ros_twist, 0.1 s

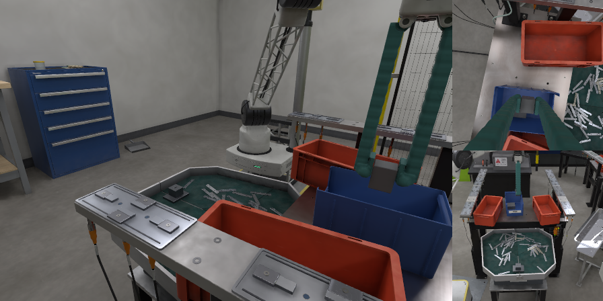R 755 696 305, 0 -1 -100, 7 -100 1, 39. Camera 1304 721 510, -75 -56 -36, -61 80 1

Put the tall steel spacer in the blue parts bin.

twist: {linear: {x: -0.002, y: 0.075, z: -0.008}, angular: {x: 0.00, y: 0.00, z: 0.00}}
gripper: {position: 0.026}
